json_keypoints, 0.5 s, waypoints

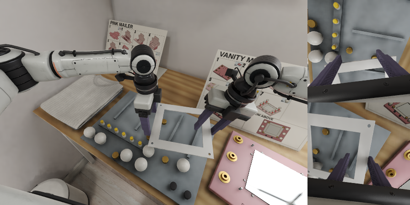R 451 -104 94, -1 22 -98, 2 -98 -22, 52. L 444 102 86, 0 -6 -100, 100 3 0, 100. Base. Camera 148 19 514, 67 16 -73, 23 -97 0
{"right": {"points": [452.1, -129.6, 210.9, 450.4, -68.6, 101.5, 452.0, -139.1, 86.0]}, "left": {"points": [443.6, 109.7, 206.2, 504.1, 104.2, 86.5, 383.7, 100.1, 86.5]}, "base": [0.0, 0.0, 0.000]}

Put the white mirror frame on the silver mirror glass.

{"right": {"points": [447.8, -138.7, 212.0, 444.8, -75.2, 104.4, 447.9, -143.0, 87.1]}, "left": {"points": [434.2, 89.2, 207.9, 495.5, 80.6, 88.8, 375.3, 74.4, 88.2]}}
